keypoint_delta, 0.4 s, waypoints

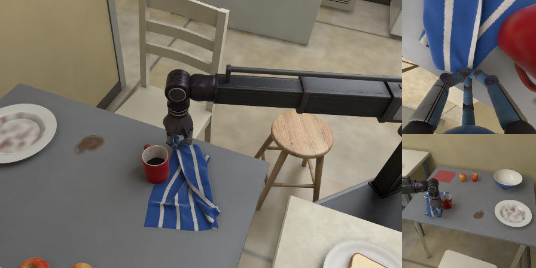R -33 861 740, 0 100 0, -99 0 15, 0, tips 0 -3 148, 0 7 148, -12 4 148. Camera 897, 4 73 68, 100 -5 0

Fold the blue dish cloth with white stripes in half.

R500515500522500496478500504t500520487i478480480m526488482
